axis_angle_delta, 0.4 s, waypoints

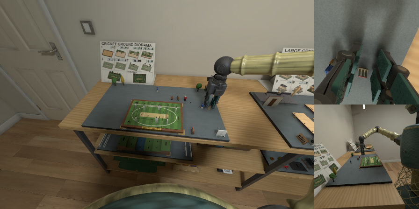R 620 -383 43, 0 0 -100, -25 -97 0, 25. Base. Head -7 42. Camera 133 -11 512, 74 -9 -67, -12 -99 0

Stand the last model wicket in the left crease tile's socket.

position: 0.0 0.0 -0.3; rotation: -0.52 -0.75 0.40 0.1; gripper: 0.0
base: 0.0 0.0 0.0
head: 0.1 0.0
